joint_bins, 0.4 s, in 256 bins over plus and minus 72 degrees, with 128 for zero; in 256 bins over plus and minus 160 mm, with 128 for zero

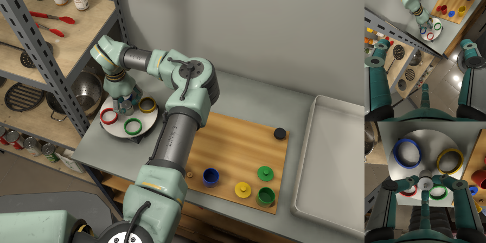R joints 89 25 -103 83 -117 91 -9, 560 -130 940, 1 -1 -100, -76 -65 -1, 32, tips 0 -23 147, 22 12 146, -21 12 147. L joints 89 49 -37 140 -117 114 -89, 373 136 1263, 46 -51 -73, -80 -60 -8, 142, tips 0 82 147, 71 -41 147, -71 -41 147. Torso joints 430. Base. Camera -30 -308 1784, 52 0 -86, -5 -100 -3

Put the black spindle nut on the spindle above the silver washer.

135 143 128 149 122 125 130 89 128 122 128 133 131 128 123 131 128 128 128 128 128 128 128 128 255 128 128 128 128 128 128 128 128 128 128 128 128 128
